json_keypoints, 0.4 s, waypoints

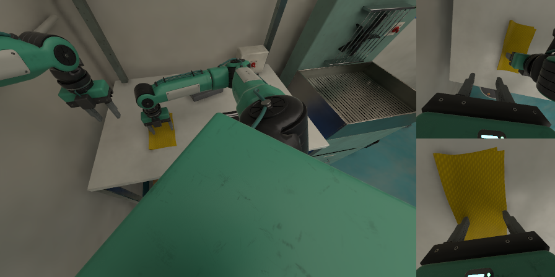R 503 -267 29, -1 -1 -100, -65 -76 2, 79. L 564 -135 216, 0 0 -100, -67 -74 0, 50. Camera 94 -60 584, 30 -44 -85, -83 -56 0
{"right": {"points": [504.3, -266.1, 149.0, 534.7, -229.8, 28.2, 470.5, -304.8, 29.9]}, "left": {"points": [563.4, -135.1, 336.0, 540.3, -160.8, 216.0, 586.9, -109.0, 216.1]}}

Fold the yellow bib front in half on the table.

{"right": {"points": [499.7, -261.2, 173.0, 518.8, -220.0, 52.2, 478.0, -305.5, 53.8]}, "left": {"points": [563.4, -134.6, 336.2, 540.3, -160.3, 216.2, 586.9, -108.6, 216.3]}}
